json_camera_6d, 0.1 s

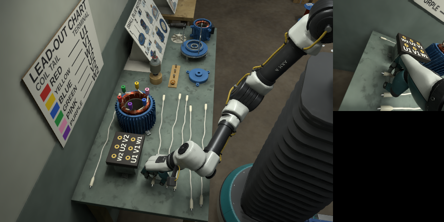R -48 258 932, -12 76 64, -91 -35 25, 2, tips 18 34 106, 18 57 108, 7 44 67, -10 41 60, -21 40 55. Base. Camera 911, 0 -64 -77
{"arm": {"position": [-0.048, 0.258, 0.932], "rotation": [-0.408, 0.550, -0.729, -0.906, -0.346, 0.245], "gripper": 0.002, "thumb": [0.018, 0.034, 0.106], "index": [0.018, 0.057, 0.108], "middle": [0.007, 0.044, 0.067], "ring": [-0.010, 0.041, 0.060], "little": [-0.021, 0.040, 0.055]}, "base": [0.000, 0.000, 0.000]}

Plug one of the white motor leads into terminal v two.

{"arm": {"position": [-0.048, 0.256, 0.930], "rotation": [-0.407, 0.550, -0.729, -0.906, -0.345, 0.245], "gripper": 0.000, "thumb": [0.017, 0.035, 0.106], "index": [0.019, 0.054, 0.107], "middle": [0.007, 0.044, 0.068], "ring": [-0.010, 0.041, 0.060], "little": [-0.021, 0.040, 0.055]}, "base": [0.000, 0.000, 0.001]}
